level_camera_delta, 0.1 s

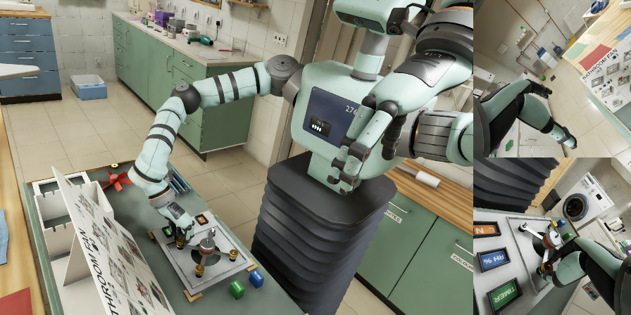R -63 607 582, -1 100 1, 88 1 -47, 5, tips 13 27 103, 13 53 105, 5 37 59. L 152 143 263, 0 100 0, 76 0 65, 81, tips 13 10 103, 18 -89 104, 3 -90 105. Base. Camera 1512, 7 51 86, 99 -14 0

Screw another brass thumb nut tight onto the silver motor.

R498499500499531500495t505534481i508464479m500500497 L500500499500500500500 B500500500
